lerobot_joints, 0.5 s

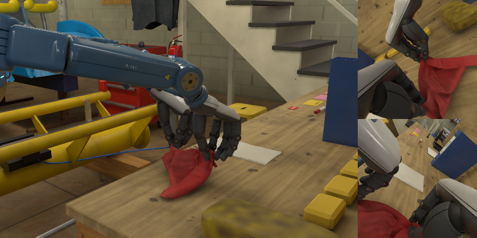R joints 96 53 -110 77 107 -38 -16, 887 -386 951, 2 1 -100, 83 55 3, 0, tips 22 47 175, 30 67 177, 5 66 176, -17 70 173, -39 72 155. L joints 79 2 -87 76 49 -64 53, 793 -262 940, 2 -2 -100, -88 48 -3, 0, tips 19 -53 179, 28 -70 178, 6 -70 178, -17 -70 172, -39 -73 156. Torso joints 380. Camera 681 -1382 1345, 10 96 -28, 99 -11 -1
{"right_j1.pos": 96.0, "right_j2.pos": 52.6, "right_j3.pos": -109.9, "right_j4.pos": 77.1, "right_j5.pos": 107.1, "right_j6.pos": -38.1, "right_j7.pos": -16.3, "right_grip.pos": 0, "right_thumb_x.pos": 21.7, "right_thumb_y.pos": 47.0, "right_thumb_z.pos": 175.3, "right_index_x.pos": 30.0, "right_index_y.pos": 66.8, "right_index_z.pos": 176.9, "right_middle_x.pos": 5.5, "right_middle_y.pos": 65.6, "right_middle_z.pos": 176.0, "right_ring_x.pos": -17.5, "right_ring_y.pos": 70.0, "right_ring_z.pos": 172.9, "right_little_x.pos": -38.8, "right_little_y.pos": 72.5, "right_little_z.pos": 155.4, "left_j1.pos": 79.2, "left_j2.pos": 1.6, "left_j3.pos": -86.8, "left_j4.pos": 76.2, "left_j5.pos": 49.1, "left_j6.pos": -63.8, "left_j7.pos": 53.0, "left_grip.pos": 0, "left_thumb_x.pos": 19.0, "left_thumb_y.pos": -53.1, "left_thumb_z.pos": 178.7, "left_index_x.pos": 28.2, "left_index_y.pos": -70.2, "left_index_z.pos": 177.8, "left_middle_x.pos": 6.1, "left_middle_y.pos": -69.8, "left_middle_z.pos": 178.4, "left_ring_x.pos": -17.5, "left_ring_y.pos": -70.0, "left_ring_z.pos": 172.2, "left_little_x.pos": -38.7, "left_little_y.pos": -73.0, "left_little_z.pos": 155.5, "t1.pos": 379.7}

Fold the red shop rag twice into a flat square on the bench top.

{"right_j1.pos": 98.3, "right_j2.pos": 56.3, "right_j3.pos": -106.8, "right_j4.pos": 79.7, "right_j5.pos": 108.6, "right_j6.pos": -43.6, "right_j7.pos": -19.9, "right_grip.pos": 0, "right_thumb_x.pos": 23.7, "right_thumb_y.pos": 67.8, "right_thumb_z.pos": 168.4, "right_index_x.pos": 28.4, "right_index_y.pos": 56.3, "right_index_z.pos": 172.4, "right_middle_x.pos": 5.9, "right_middle_y.pos": 63.5, "right_middle_z.pos": 174.6, "right_ring_x.pos": -17.5, "right_ring_y.pos": 70.7, "right_ring_z.pos": 172.9, "right_little_x.pos": -38.7, "right_little_y.pos": 72.9, "right_little_z.pos": 155.4, "left_j1.pos": 81.8, "left_j2.pos": 0.5, "left_j3.pos": -85.0, "left_j4.pos": 80.4, "left_j5.pos": 49.4, "left_j6.pos": -69.6, "left_j7.pos": 57.1, "left_grip.pos": 0, "left_thumb_x.pos": 24.4, "left_thumb_y.pos": -90.1, "left_thumb_z.pos": 165.0, "left_index_x.pos": 28.1, "left_index_y.pos": -55.0, "left_index_z.pos": 172.0, "left_middle_x.pos": 6.1, "left_middle_y.pos": -62.5, "left_middle_z.pos": 174.1, "left_ring_x.pos": -17.5, "left_ring_y.pos": -70.4, "left_ring_z.pos": 172.2, "left_little_x.pos": -39.1, "left_little_y.pos": -73.4, "left_little_z.pos": 155.5, "t1.pos": 380.2}
